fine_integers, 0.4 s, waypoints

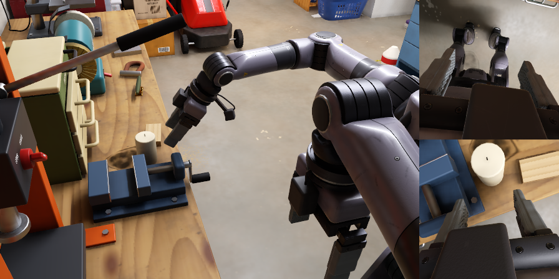R 454 -530 96, 56 -12 -82, -21 -98 0, 68. L 341 -21 244, 0 0 -100, 0 -100 0, 94. Camera 565 264 660, -21 -78 -59, -97 26 0
45365,-53001,9572,29233,-3129,9121,6781,34124,-2075,24389,31405,31,8,9400

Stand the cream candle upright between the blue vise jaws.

51705,-54834,6501,28818,-4507,9043,6781,34110,-2077,24396,31405,30,-2,9400
